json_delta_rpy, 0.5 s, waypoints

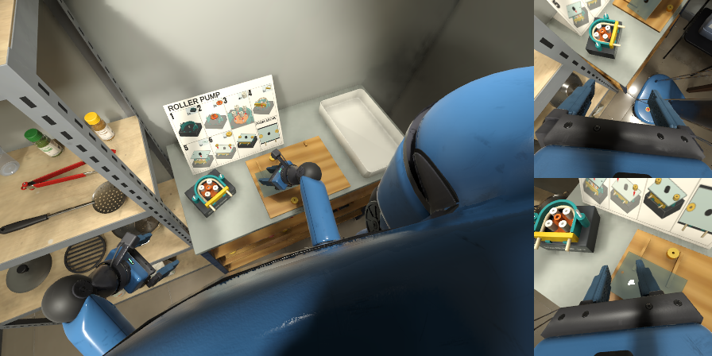R 474 -242 99, 60 33 -73, 50 -86 3, 45. L 335 154 255, 32 -48 -82, -92 -36 -15, 94. Camera 86 -31 912, 41 -22 -88, -48 -88 0

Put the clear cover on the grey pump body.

{"right": {"position": {"x": -6.0, "y": -48.6, "z": -17.2}, "rotation": {"roll": 4.3, "pitch": -8.2, "yaw": -17.9}}, "left": {"position": {"x": 0.1, "y": 0.3, "z": -0.1}}}
